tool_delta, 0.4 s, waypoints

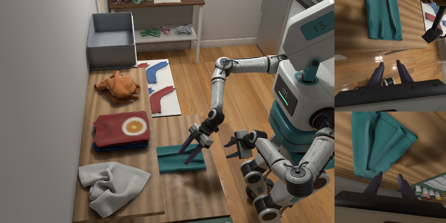R 80 1156 979, -57 77 -29, 46 1 -89, 54. L 309 1172 1034, -32 84 44, -12 -50 86, 44. Base. Camera 2006, 0 66 75, 100 0 0

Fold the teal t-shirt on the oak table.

R500500501500500500500 L501500501500500500500 B461500500
